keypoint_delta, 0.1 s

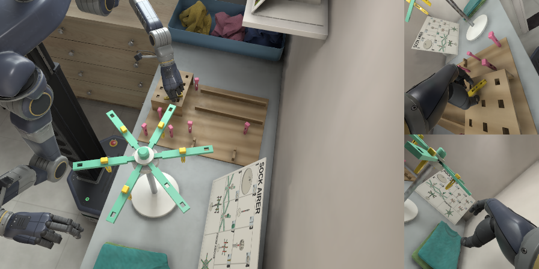R -332 842 188, 56 81 -17, 82 -57 1, 70, tips 15 4 125, 24 89 126, 6 89 125, -10 40 66, -21 39 60. L -89 1015 796, 19 98 4, -17 0 99, 19, tips 15 -23 124, 15 -71 126, 6 -44 73, -10 -41 65, -21 -39 59. Base. Camera 1893, 3 86 51, 100 -3 0

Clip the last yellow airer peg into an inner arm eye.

R500500500496503500504497500t500500500i500500500m500500500r500500500l500500500 L503496501493501502495501493t500500500i500501500m500500500r500500500l500500499 B500500500
